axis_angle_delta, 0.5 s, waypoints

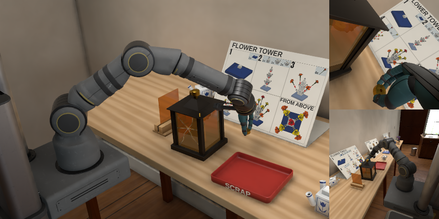R 550 -251 76, -1 0 -100, 92 39 -1, 18, tips 12 24 104, 21 53 106, 6 55 105. Base. Camera -400 -1030 793, 55 70 -45, 75 -66 -10

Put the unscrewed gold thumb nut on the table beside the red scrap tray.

position: 1.0 -0.6 -6.3; rotation: -0.37 -0.66 0.66 0.7; gripper: 0.4; thumb: 0.1 0.1 0.0; index: -0.1 0.0 -0.1; middle: 0.0 0.0 0.0
base: 0.0 0.0 0.0
